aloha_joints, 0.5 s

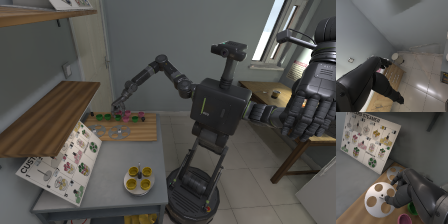R joints 62 122 -87 112 98 -21 34, 280 -577 138, 25 32 -91, 79 -61 1, 21, tips 15 21 124, 15 72 125, 6 43 74, -10 40 66, -21 39 59. L joints 131 40 -67 80 87 -115 39, 413 240 583, 1 1 -100, -100 0 -1, 96, tips 15 12 123, 21 -106 124, 4 -106 125, -13 -107 122, -28 -104 102. Torso joints 324. Base. Camera 841 145 783, -72 -42 -56, -55 83 9
[2.278, 0.701, -1.162, 1.391, 1.520, -2.002, 0.681, 1.00, 0.015, 0.012, 0.123, 0.021, -0.106, 0.124, 0.004, -0.106, 0.125, -0.013, -0.107, 0.122, -0.028, -0.104, 0.102, 1.089, 2.121, -1.520, 1.959, 1.703, -0.369, 0.591, 0.22, 0.015, 0.021, 0.124, 0.015, 0.072, 0.125, 0.006, 0.043, 0.074, -0.010, 0.040, 0.066, -0.021, 0.039, 0.059, 0.324, 0.000, 0.000, 0.000]

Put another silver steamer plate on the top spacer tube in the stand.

[2.282, 0.701, -1.160, 1.398, 1.525, -2.008, 0.690, 1.00, 0.015, 0.012, 0.123, 0.021, -0.106, 0.124, 0.004, -0.106, 0.125, -0.013, -0.107, 0.122, -0.028, -0.104, 0.102, 1.099, 2.127, -1.528, 1.962, 1.720, -0.371, 0.572, 0.23, 0.015, 0.021, 0.124, 0.015, 0.072, 0.125, 0.006, 0.043, 0.073, -0.010, 0.040, 0.066, -0.021, 0.039, 0.059, 0.324, 0.019, 0.011, 0.002]
